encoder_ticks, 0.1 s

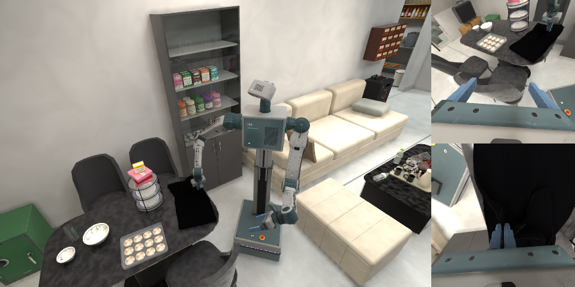R joints -30 49 112 37 -86 -24, 255 -494 863, -15 -15 -98, 67 -74 1, 5. L joints 35 -4 78 54 -102 -90, 665 27 1099, 0 -83 -56, -94 19 -29, 110. Torso joints 915. Camera 1448 114 2162, -79 -28 -55, -28 96 -8
1702,2609,3324,2468,1070,1776,5,2450,1997,2936,2658,890,1023,110,915

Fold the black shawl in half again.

1684,2577,3302,2434,1098,1758,0,2450,1997,2936,2658,890,1023,110,915
